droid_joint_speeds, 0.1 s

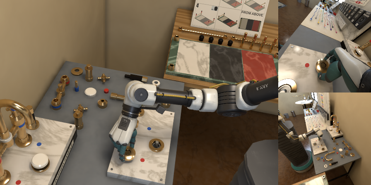R joints 9 32 87 69 -81 -56, 419 -315 59, -9 11 -99, 55 83 5, 33, tips 15 13 124, 15 78 125, 6 45 62, -11 43 55, -22 42 51. Torso joints 453. Base. Camera 504 299 938, -12 -72 -69, -99 9 8

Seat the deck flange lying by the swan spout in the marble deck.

[0.01, -0.05, -0.07, -0.04, 0.02, -0.06, 0.81, 0.000, 0.000, 0.000, 0.000, 0.000, 0.000, 0.000, 0.000, 0.000, 0.000, 0.000, 0.000, 0.000, 0.000, 0.000, 0.000, 0.000, 0.000, 0.00]
